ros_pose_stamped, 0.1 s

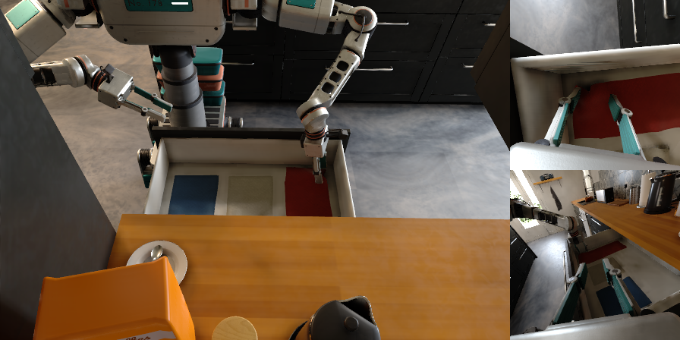R 431 31 1035, 23 90 -36, 97 -26 -2, 36. L 432 543 763, 7 23 -97, 95 -30 0, 64. Camera 1275 317 1791, -63 -1 -77, -1 100 0
right_pose: {position: {x: 0.4315, y: 0.0312, z: 1.0355}, orientation: {x: -0.657, y: -0.500, z: -0.443, w: 0.349}}
right_gripper: {position: 0.0361}
left_pose: {position: {x: 0.4320, y: 0.5433, z: 0.7629}, orientation: {x: -0.800, y: -0.588, z: -0.097, w: 0.071}}
left_gripper: {position: 0.0640}

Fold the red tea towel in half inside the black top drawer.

right_pose: {position: {x: 0.4314, y: 0.0309, z: 1.0356}, orientation: {x: -0.657, y: -0.500, z: -0.443, w: 0.349}}
left_pose: {position: {x: 0.4303, y: 0.5447, z: 0.7629}, orientation: {x: -0.787, y: -0.604, z: -0.098, w: 0.076}}
left_gripper: {position: 0.0611}
